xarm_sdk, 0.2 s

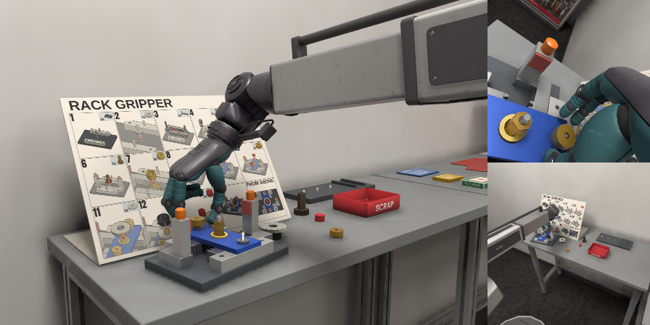R 750 33 64, 1 0 -100, 28 96 0, 39, tips 17 20 122, 24 74 123, 6 74 123, -9 32 78, -18 32 70. Camera 165 490 280, 71 -69 -16, -70 -72 -1
arm.set_servo_cartesian([750.4, 33.1, 64.4, 180.0, 0.4, 163.9])
arm.set_gripper_position(352)
arm.move_thumb(17.4, 20.1, 122.5)
arm.move_index(23.5, 73.5, 122.7)
arm.move_middle(5.9, 73.8, 122.5)
arm.move_ring(-8.8, 31.5, 78.4)
arm.move_little(-18.4, 31.9, 70.3)

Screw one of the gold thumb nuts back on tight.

arm.set_servo_cartesian([751.3, 32.2, 64.3, 180.1, -0.3, 184.4])
arm.set_gripper_position(350)
arm.move_thumb(16.3, 21.0, 121.7)
arm.move_index(23.7, 73.3, 122.7)
arm.move_middle(5.9, 73.7, 122.6)
arm.move_ring(-8.8, 31.7, 78.2)
arm.move_little(-18.1, 32.2, 70.9)
